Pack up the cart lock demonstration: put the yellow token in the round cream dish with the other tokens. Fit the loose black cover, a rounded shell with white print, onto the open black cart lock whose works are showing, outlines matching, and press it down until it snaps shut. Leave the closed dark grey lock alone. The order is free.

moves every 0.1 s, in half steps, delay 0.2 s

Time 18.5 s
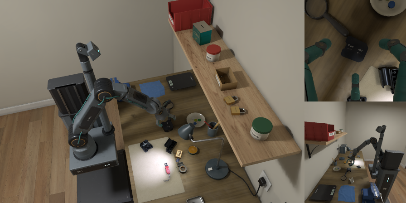C548 R497840519529590533527525407099t500442647i550529646m450529646e418734486

R502516506485498513500
R505532512470498526500
R509550515458500538500
R509564513452500541500
R510582509456500536500
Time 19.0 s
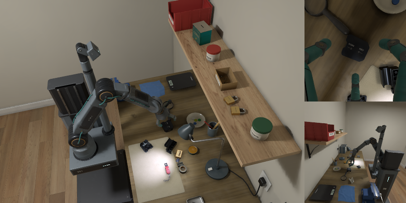C548 R497843520521594525527519406099t500442647i550529646m450529646e424739490

R506594504464500528500
R504590502
R500576500t500508500i495497500m506496500
R498548500t500514500i489494500m511493500
R498526500i489494500m511493500
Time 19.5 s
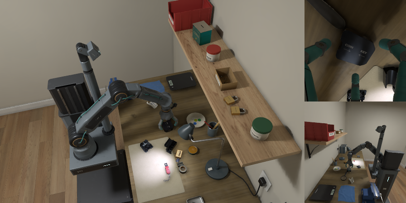C548 R498860521500600501525501403099t500442647i550529646m450529646e436754499

Rt500509498i491494498m506496500
R498502498500500500500t500504498i496497499m504497499
Rt500503500i494496500m506497500
Rt500511499i483490498m517491497
Rt500517498i477487495m523488495
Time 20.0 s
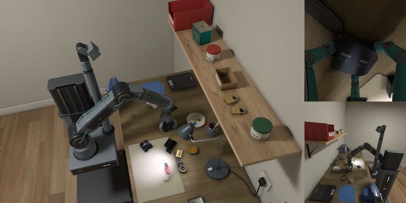C548 R498865521500600500525500403075t500456645i541523646m460522646e438756500

Rt500514497i478488495m521490495
Ri479489495m519492495
R498498500t500512498i481490496m519493496
R498490500t500511498m518493496
R498482500i482490496m518494496
R500466498t500510498i482491496
R500454498
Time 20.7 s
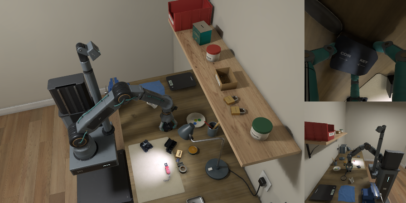C548 R498864521500600500525500403072t500458646i540523646m462521646e437756500

R500440498
R498434498
R498448498
hold
hold
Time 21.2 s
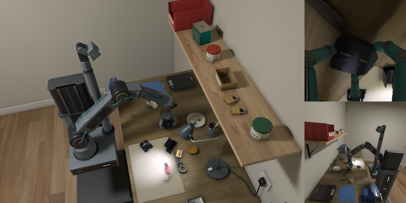C548 R498855521500600501525501403072t500458646i540523646m462521646e434751499

hold
hold
R487478487501474486500i481491496m518495496
R473462476501446474500
R462452468500422466500
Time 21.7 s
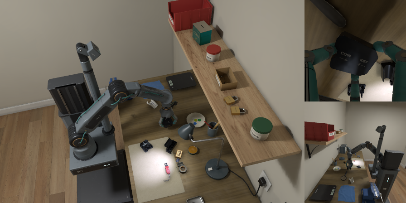C548 R498852521500600500525500403072t500458646i540523646m462521646e433750498

R456454461496408466500
R456462461490402469500
R456466459484398471500
R456472461477396475500
R456474461473394478500i481492496
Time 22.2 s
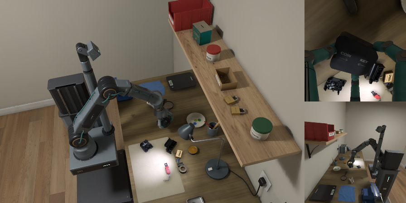C548 R492845515520598504571488431072t500458646i540523646m462521646e418735492

R458478462471392482500
R458480464467392484500
R460482464465392488500
R460484464463392488500
R460486462461394490500
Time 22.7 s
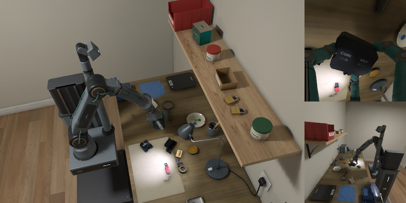C548 R484840508530595505595470500072t500458646i540523646m462522646e407728487

R458490462458394492500
R458492462458394494500
R458492462458392496500i480492496m519495496
R458494462460392502500
R458496460462392506500
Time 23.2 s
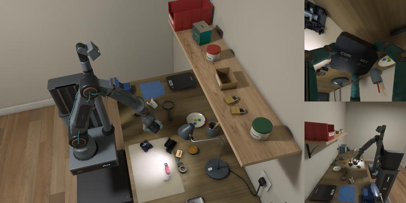C548 R476838500534594503566474570072t500458646i540523646m462522646e400724484

R458502460465394512500
R456504457467396518500
R456512457473400524500
R458518460476402531500
R462528462484410539500
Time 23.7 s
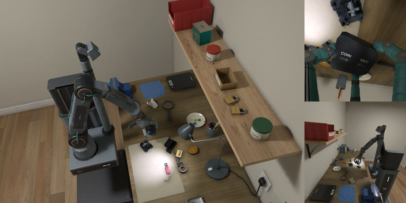C548 R468838493526597502502498600072t500459646i540523646m463522646e397722481

R468538466490420541500
R479544477494444532500
R487544487
R492532496
R496518498500496504500
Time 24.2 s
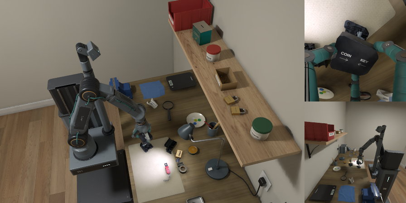C548 R461845486502600500450501586072t500459646i540523646m463522646e406726479

hold
R498500498500500500500
Rt501508499i479492496m519495496
hold
R498502498
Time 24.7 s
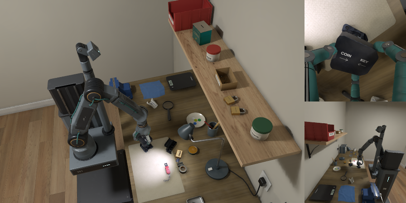C548 R461849486499600500447500585072t500459646i540523646m463522646e408727480

R500522494i477491495
R501546490t501509498m520495495
R501556490500502500500
R498554494
R498540496
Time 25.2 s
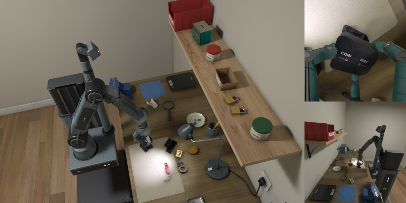C548 R461853485500600500447500585072t500459646i540524646m463522646e412730480

R498530498i478492495
R498522498
R498518498
hold
hold
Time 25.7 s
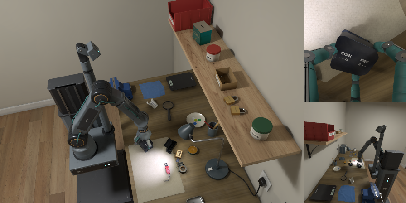C548 R461860484500600500448500585072t500459646i540524646m463522646e417733480

hold
hold
R500502498
R500506498
R500508498t501508499m520495496
R498510498
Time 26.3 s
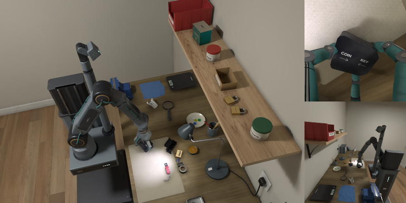C548 R461862484500600500448500585072t500459646i540524646m463522646e418733480

R498512500
R498516500
R498520500
R498522498
Rt500511497i480488496m517489496
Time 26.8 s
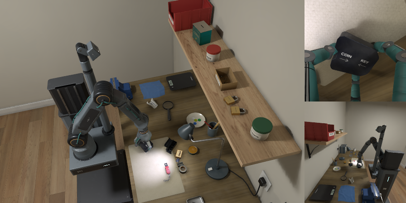C548 R461863484500600500448500585071t500459646i540524646m463523646e419734480

Rt500510498i481488497m516490497
Rt500508498i483490498m514491498
R498516498t500507498i485491498m512493498
Rt500506499i486492498m511495498
Rt500509498i482490497m514493497
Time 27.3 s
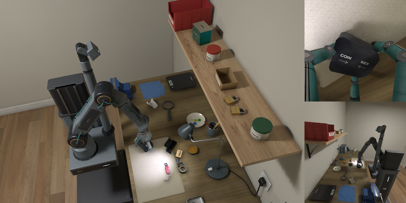C548 R461865484499600500448499585071t500459646i541523646m463520646e421735480

R498502498t500508499i484491498m513494498
R498492498t500507499i485492498m512495498
R498480498t500506499i486493498m511496498
R498468498t500508499i484492498m513495498
R498460500t500511498i482490497m515493497
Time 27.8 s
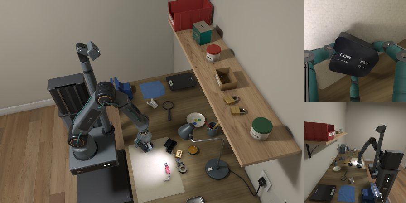C548 R461865484499600500448499585071t500458646i541523646m463520646e420735480

R498468500m516493497
Ri481489496
hold
Rm516493496
hold
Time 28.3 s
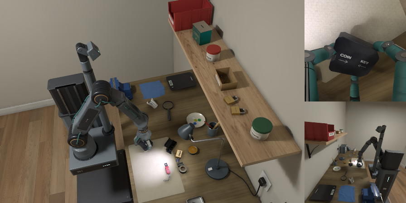C548 R461860484500600500448500585071t500459646i541523646m463520646e416732480

hold
R498516498
R498530498
R498534500
R500526500t500508498i485492497m512495497
Rt500503500i495497500m504498500
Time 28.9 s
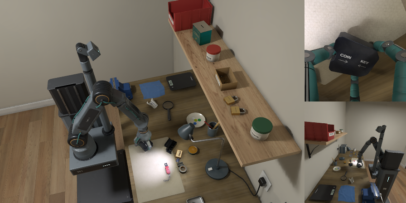C548 R461863484500600500448500585070t500459646i541523646m463519646e419734480

Rt500499500i501500500m499501500
Rt500497501i503502500m497502501
Rt500495500i504503500m496503500
Rt500487500i509506500m489508500
Rt500488500i507504500m490507500
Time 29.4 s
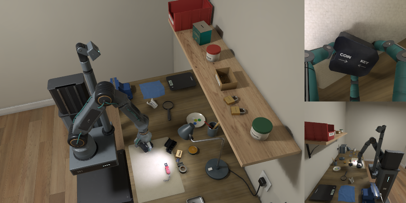C548 R461865484500600500448500585077t500455647i544524646m460521647e420735480

Rt500492500i503502500m493505500
Rt500498500m498502500
hold
R498494498
R498476498
R498454498
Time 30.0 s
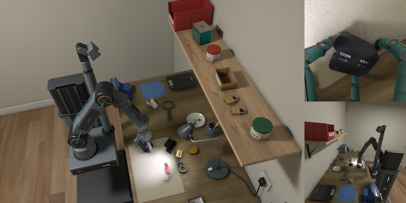C548 R461865484500600500448500585096t500444647i549528647m452528647e420735480

R496426500500500498500
R492404500500500494500
R484388499499500480500
R478382499498500466500
R472392500499500454500
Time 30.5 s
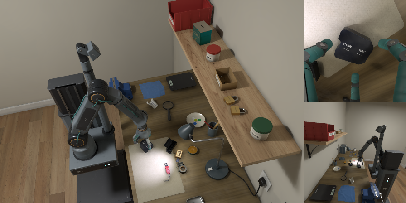C548 R460851484503600500448502585096t500444647i549528647m452528647e408727479

R470406500497500448500
R470424500497500446500
R472436498497500446500
R478454501500498458500
hold
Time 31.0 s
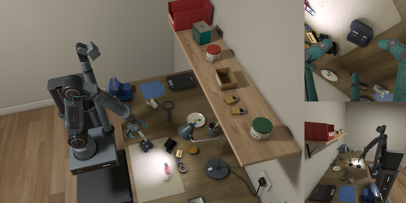C548 R456833484537593497452521585096t500444647i549528647m452528647e379718477

R492488504
hold
R498498500
hold
hold
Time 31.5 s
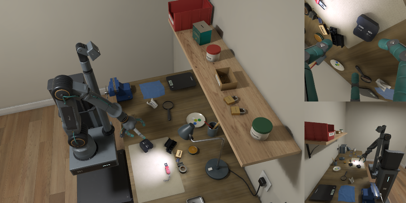C548 R455829484547588498454526585096t500444647i549528647m452528647e372717476

hold
hold
hold
hold
hold
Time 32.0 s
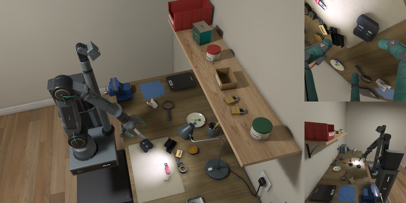C548 R455829484547588498454526585096t500444647i549528647m452528647e372717476

hold
hold
hold
hold
hold
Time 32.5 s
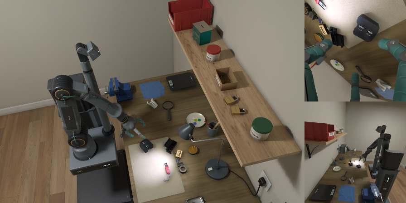C548 R455829484547588498454526585096t500444647i549528647m452528647e372717476

done
